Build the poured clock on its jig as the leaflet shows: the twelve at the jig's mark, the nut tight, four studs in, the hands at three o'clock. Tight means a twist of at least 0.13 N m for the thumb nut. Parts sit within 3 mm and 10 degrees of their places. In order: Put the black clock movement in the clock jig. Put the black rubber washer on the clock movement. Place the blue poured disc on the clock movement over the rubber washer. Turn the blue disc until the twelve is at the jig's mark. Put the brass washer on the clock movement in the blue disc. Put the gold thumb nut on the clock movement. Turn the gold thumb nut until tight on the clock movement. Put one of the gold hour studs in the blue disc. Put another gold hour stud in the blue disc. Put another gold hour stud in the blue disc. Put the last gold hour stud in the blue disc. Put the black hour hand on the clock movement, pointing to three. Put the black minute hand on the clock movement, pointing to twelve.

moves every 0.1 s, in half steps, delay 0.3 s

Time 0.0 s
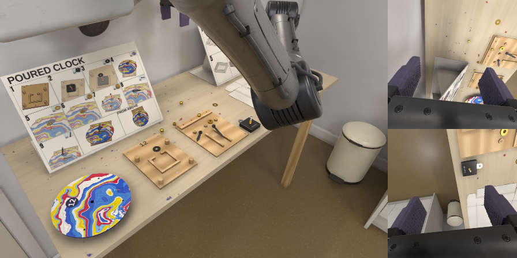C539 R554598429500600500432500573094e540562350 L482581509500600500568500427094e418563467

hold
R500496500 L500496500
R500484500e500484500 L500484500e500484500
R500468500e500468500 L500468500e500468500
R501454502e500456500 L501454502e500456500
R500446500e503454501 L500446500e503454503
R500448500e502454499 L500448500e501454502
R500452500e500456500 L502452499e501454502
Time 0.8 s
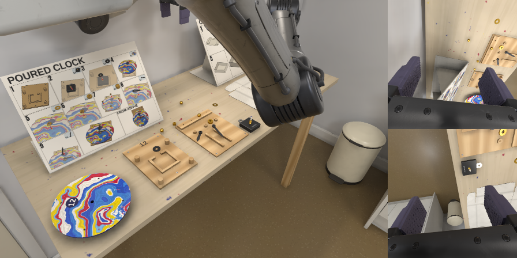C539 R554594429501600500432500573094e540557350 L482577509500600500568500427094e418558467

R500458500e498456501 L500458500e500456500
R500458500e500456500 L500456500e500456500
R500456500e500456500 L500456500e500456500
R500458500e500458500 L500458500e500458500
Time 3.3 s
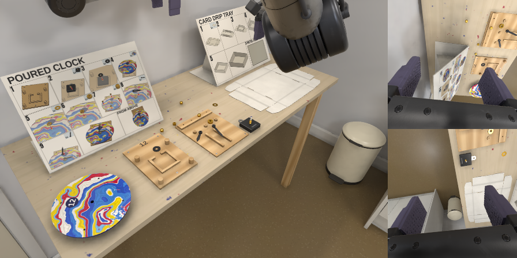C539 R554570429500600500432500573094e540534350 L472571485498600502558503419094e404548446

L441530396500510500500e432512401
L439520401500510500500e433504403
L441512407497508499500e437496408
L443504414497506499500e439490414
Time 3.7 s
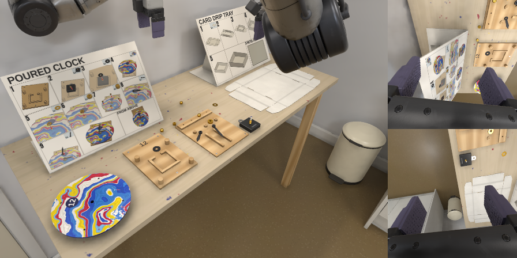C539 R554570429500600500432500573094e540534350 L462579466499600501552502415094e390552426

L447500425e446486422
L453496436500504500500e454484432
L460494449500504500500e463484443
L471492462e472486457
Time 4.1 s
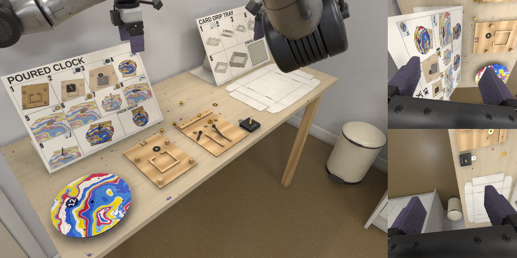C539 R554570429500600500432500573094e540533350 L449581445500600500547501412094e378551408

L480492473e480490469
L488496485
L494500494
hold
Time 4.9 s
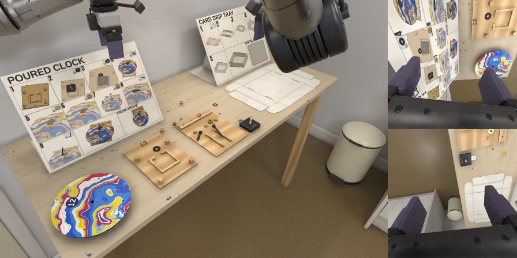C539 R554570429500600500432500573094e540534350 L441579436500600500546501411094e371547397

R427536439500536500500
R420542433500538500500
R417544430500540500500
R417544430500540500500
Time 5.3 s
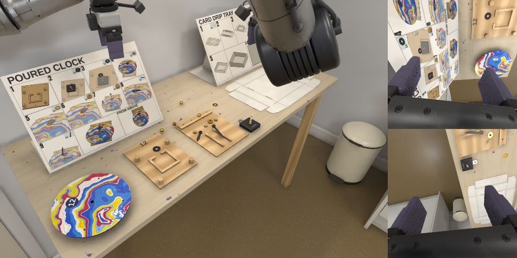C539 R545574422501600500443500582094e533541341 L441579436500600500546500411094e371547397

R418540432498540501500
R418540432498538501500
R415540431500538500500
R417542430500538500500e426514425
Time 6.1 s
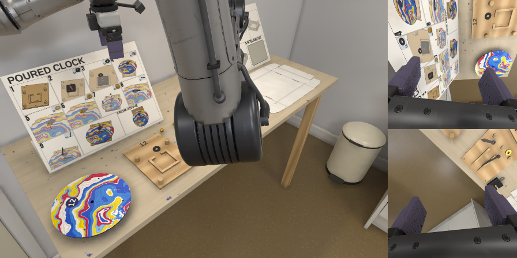C539 R512591394501600500495500600094e503553311 L441579436500600500546500411094e371547397

R418540432500540500500
R417540430500540500500e419478434
R415538429500538500500e421470435
R417538430500536500500e423466441
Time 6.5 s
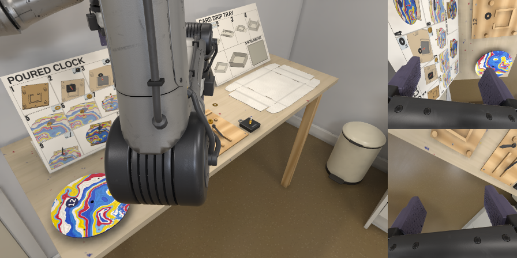C539 R493601378500600500527500596094e485551297 L441579436500600500546500411094e371548397

R420538437500536500500e425466451
R437532450500530500500
R455522465500522500500
R478510480
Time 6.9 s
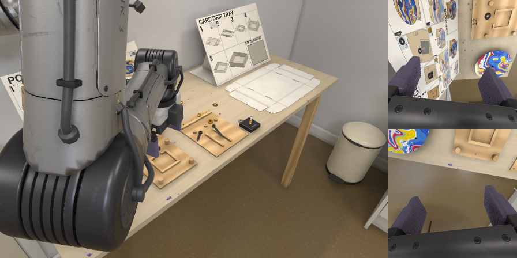C539 R478608366500600500549500587094e469545285 L441579436500600500546500411094e371547397

R491504493
R500500500500500500500
hold
hold
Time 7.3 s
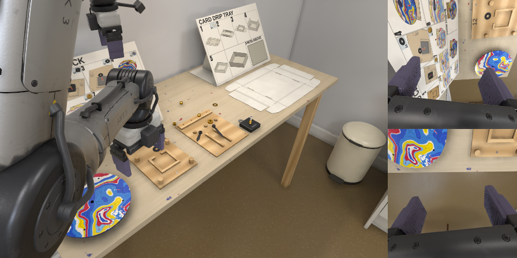C539 R470612359500600500560500580094e463542281 L441579436500600500546500411094e371547397

B500500497
B500500493
B501500487
B501500482
B501500477
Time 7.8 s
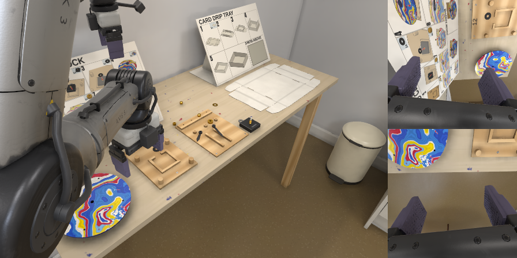C539 R470612359500600500560500580094e462542281 L442579436500600500545501411094e371547398

B501500472
B502500466
B502500461
B503500456
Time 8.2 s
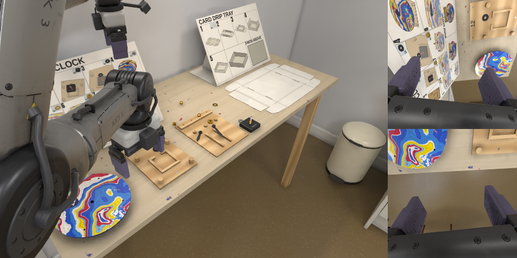C539 R470612358500600500565500576094e458542280 L447579436500600500540501408094e374547402

B503501451
B504501447
B504501443
B504501439
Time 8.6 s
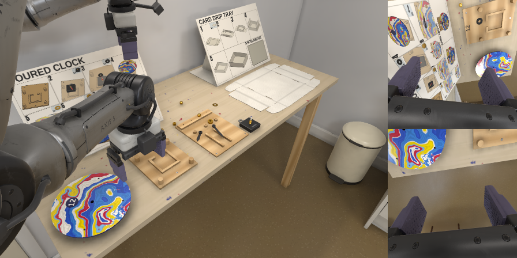C539 R470612355500600500573500569094e449542279 L455579435500600500530501405094e380547411

B504501434
B505501430
B506502427
B506503424
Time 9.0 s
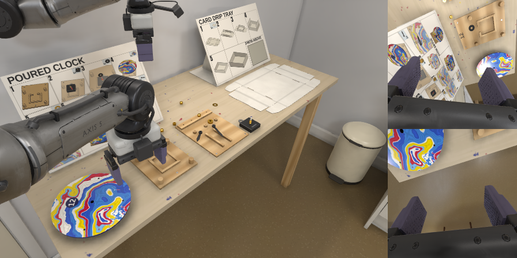C539 R470612351500600500583500556094e436542280 L469579433500600501514501401094e391547421

B506504421
B507504418
B507504416
B507505413
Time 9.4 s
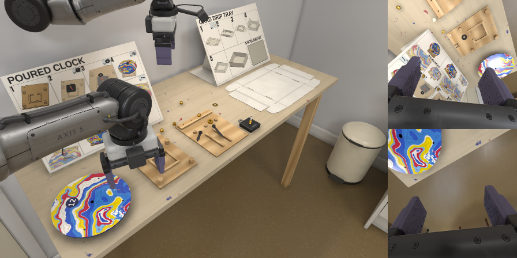C539 R469612347500600500593500537094e420542285 L485579427500600501493501400094e407547433

B507506412
B507507410
B506507409
B506507409
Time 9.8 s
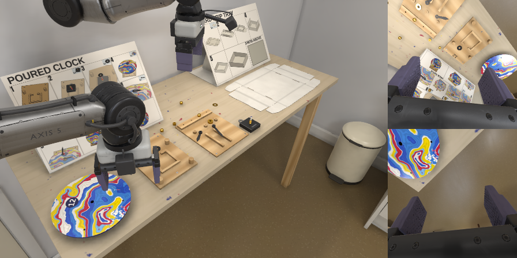C539 R466612343500600500599500510094e404542295 L503579416500600501466501406094e427547442

B506508408
B505509407
B504509408
B504509409
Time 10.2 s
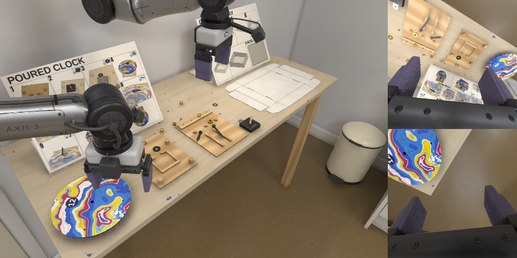C539 R463612341500600500599500488094e390542311 L515579404500600501445501416094e450547446

B504509409
B503509410
B502509411
B501509413
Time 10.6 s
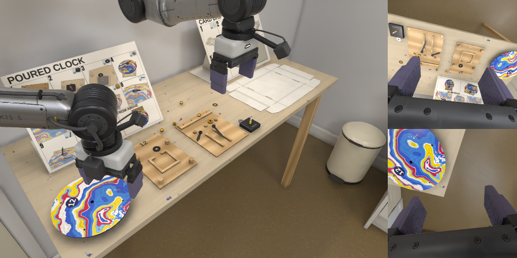C539 R458612341500600500591500459094e380542331 L526579386500600501423501436094e473547446

B500508415
B500508417
B500507420
B500507423
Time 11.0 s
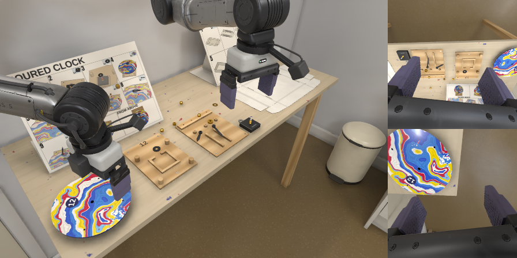C539 R452612343500600500578500438094e374542352 L530579370500600501410501457094e493548441

B499506426
B498506430
B498505434
B499505437
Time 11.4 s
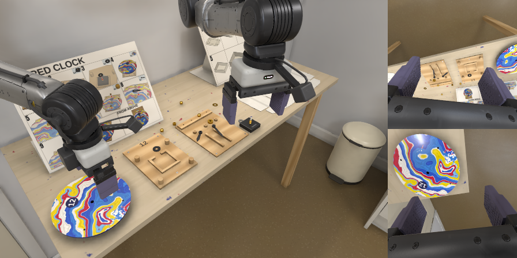C539 R448612346500600500565500424094e374542372 L529579356500600500403501475094e509547433

B499504441
B499503446
B499503450
B498503455
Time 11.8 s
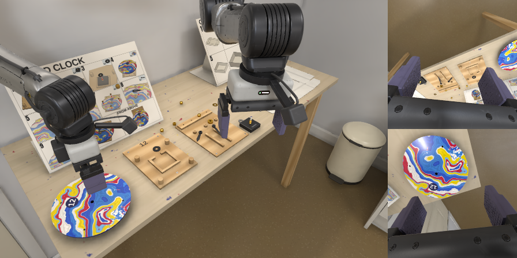C539 R444612349500600500549500413094e376542389 L526579345501600500400501494094e520547424

B498502460
B499502465
B500501470
B499501475
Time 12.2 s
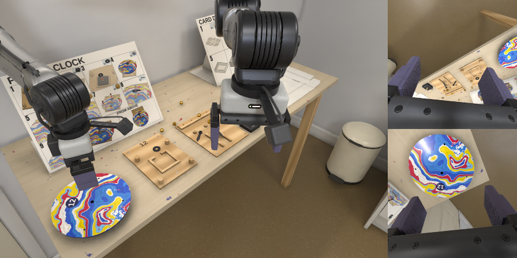C539 R441612352500600500537500407094e379542400 L521579336501600500400501507094e526547416

B499501480
B500501486
B500500491
hold
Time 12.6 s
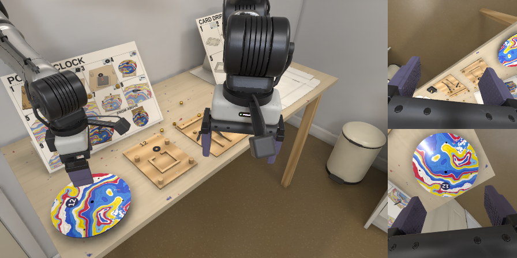C539 R439612354500600500529500404094e381542407 L518579332501600500401500516094e529547411

B500500497
B500501493
B499501487
B499501481
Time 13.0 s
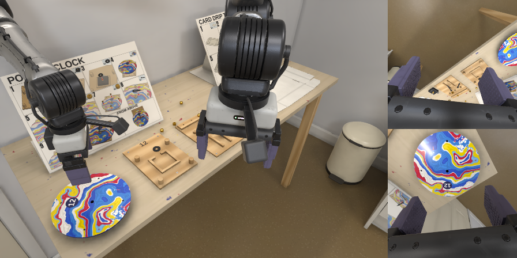C539 R439612355500600500527500404094e381542408 L517579331501600500402500518094e530547410

B500501476
B500501471
B499501466
B498501461
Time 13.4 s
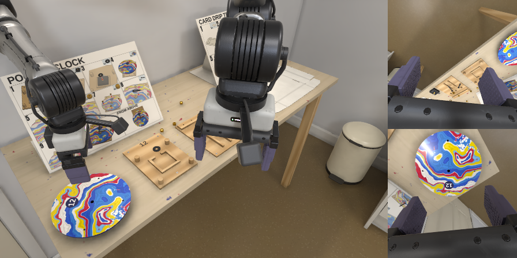C539 R438612356500600500523500403094e383542412 L515579329501600500402500522094e531547407

B498502456
B498502452
B498502447
B497502442
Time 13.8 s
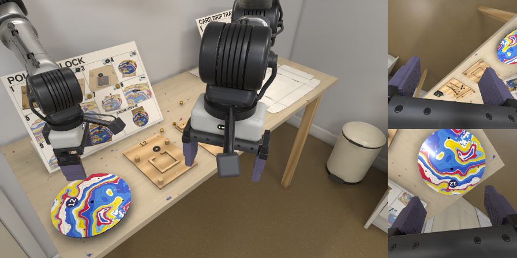C539 R436612358500600500513500401094e388542420 L510579324501600500405501532094e534547399

B497503438
B496503435
B496503431
B495503428
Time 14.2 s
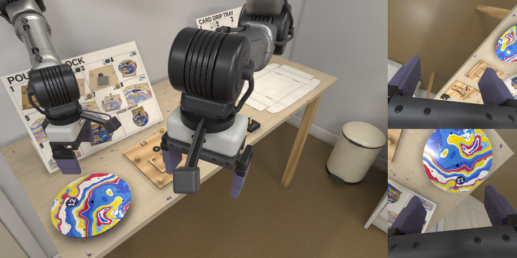C539 R434612364500600500495500400094e396542432 L501579317501600500412501548094e538547388

B494503424
B494503421
B493503418
B493502416
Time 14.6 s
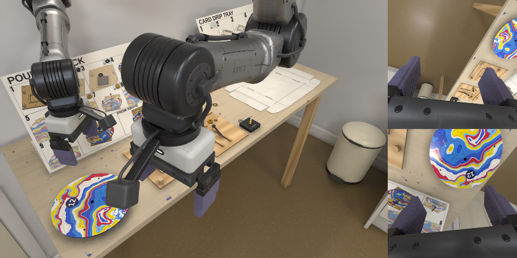C539 R433612371500600500475500403094e410542446 L489579311501600500424501565094e539547374

B492502414
B492502412
B491501411
B490501409
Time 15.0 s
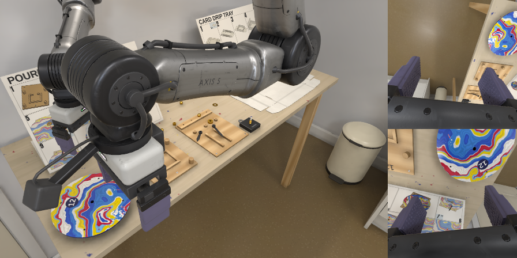C539 R433612379500600500456500410094e428542459 L475579309501600500439501579094e537547358

B490500409
B490499408
B491499408
B490499407
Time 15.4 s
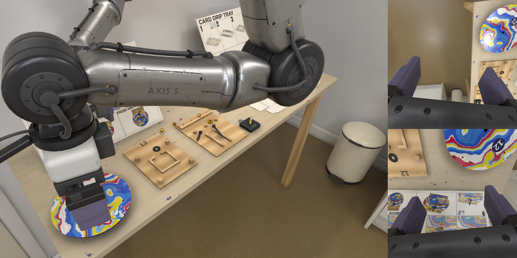C539 R436612391500600500432500427094e451542468 L457579312501600499464501593094e531548343

B490498408
B491497409
B492496409
B492496411
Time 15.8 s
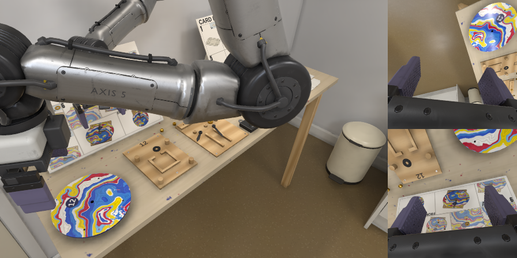C539 R440612400500600500417500444094e476542472 L442579319500600499486501599094e520547331

B492496413
B492495415
B493495417
B494495419
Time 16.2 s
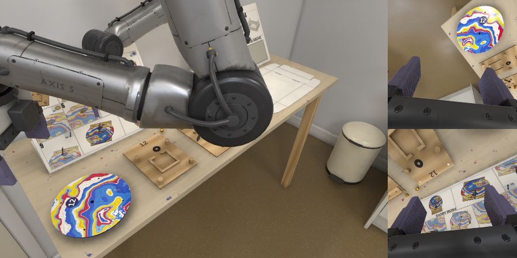C539 R447612410500600500406500467094e499542471 L428579331500600499512501599094e506548323

B495495422
B496496425
B496496428
B497496431
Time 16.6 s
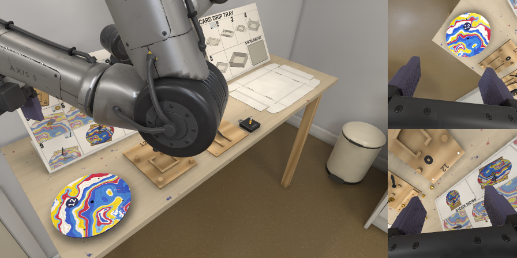C539 R454612418500600500400500490094e519542465 L417579346500600499535501594094e491547319

B497495436
B498496440
B498497444
B498497448
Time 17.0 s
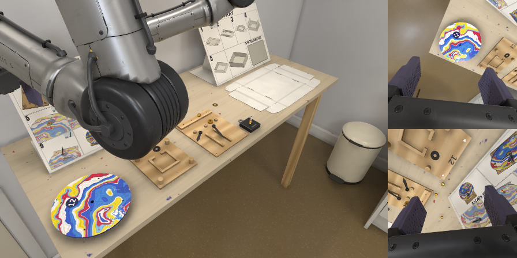C539 R461612424500600500401500510094e533542457 L410579360500600499553501585094e478547319

B499497453
B499497458
B499498462
B499498467
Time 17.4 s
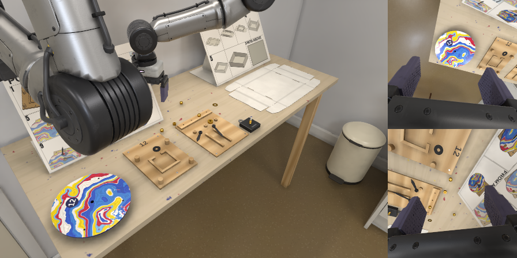C539 R467612427500600500404500527094e543542449 L406579373500600499567501575094e467547321

B500499472
B500499477
B500499483
B500499488
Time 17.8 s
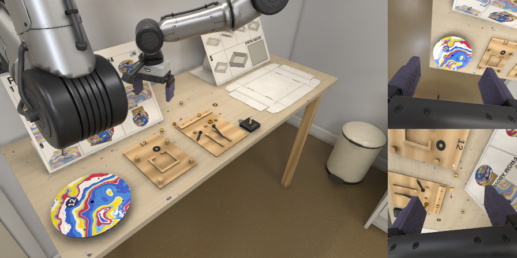C539 R471612429500600500407500537094e548542442 L405579381500600499574501568094e460547323

B500500494
hold
hold
hold
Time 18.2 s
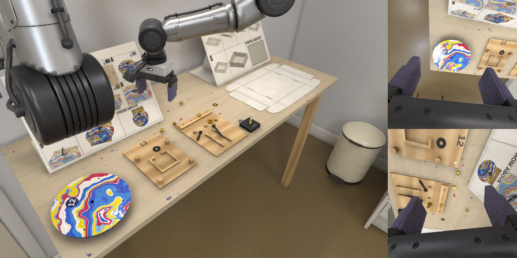C539 R472612429500600500408500540094e550542440 L404579384500600500576500565094e458547324

hold
hold
R517510511500486500500 L515518507500500500460
R538524522500470500500 L535538515500500500460
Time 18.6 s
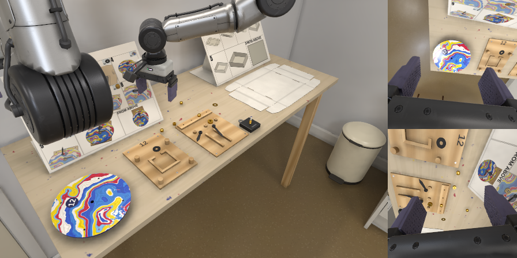C539 R472612429500600500408500540094e550542440 L404579384500600500576501565094e458547324

R563538539500452500500 L559558523500498500460
R576544545500440500500 L570566528
R584548550500434500500e533474609 L573570531500498500460
R586550550500432500500e524472606 L574570533502498499460
